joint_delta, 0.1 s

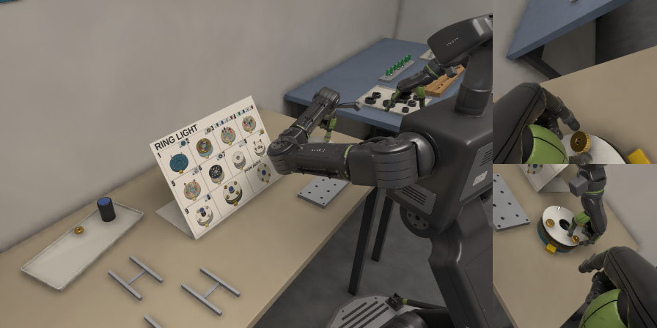R joints 89 85 -66 137 102 -68 10, 328 -230 1040, 0 2 -100, 71 71 1, 72, tips 15 -12 123, 15 105 124, 7 44 75, -10 40 67, -21 39 59. L joints 69 16 -70 92 55 -70 25, 511 -62 910, 0 0 -100, -69 72 0, 16, tips 15 -26 124, 15 -69 125, 7 -45 72, -10 -41 65, -22 -40 58. Torso joints 385. Base. Camera -370 865 1614, 70 -45 -55, -55 -84 -2

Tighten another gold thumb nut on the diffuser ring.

R500500500500500500500501t501500500i500500501m500500500r500500500l500500500 L500500500500500500500484t502489498i501511498m500500500r500500500l500500500 B500500500
